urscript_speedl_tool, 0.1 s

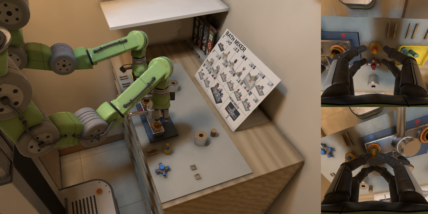R 1 783 693, 0 100 0, -7 0 100, 6, tips 19 -12 147, 18 10 147, -18 4 146, -18 -7 146. L -96 815 925, 0 100 0, -33 0 95, 37, tips 19 26 147, 18 -26 146, -18 -26 147, -18 26 147. Base. Camera 896, 0 72 69, 100 0 0

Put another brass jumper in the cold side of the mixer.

speedl(in_tool([-0.005, -0.001, 0.083, 0.00, 0.00, 0.00]), a=5) # right
rq_move(255) # right
set_thumb([0.000, 0.000, 0.000]) # right
set_index([0.000, 0.000, 0.000]) # right
set_middle([0.000, 0.000, 0.000]) # right
set_ring([0.000, 0.000, 0.000]) # right
speedl(in_tool([0.000, 0.000, 0.000, 0.00, 0.00, 0.00]), a=5) # left
rq_move(180) # left
set_thumb([0.000, 0.000, 0.000]) # left
set_index([0.000, 0.000, 0.000]) # left
set_middle([0.000, 0.000, 0.000]) # left
set_ring([0.000, 0.000, 0.000]) # left
set_base([0.000, 0.000, 0.00])
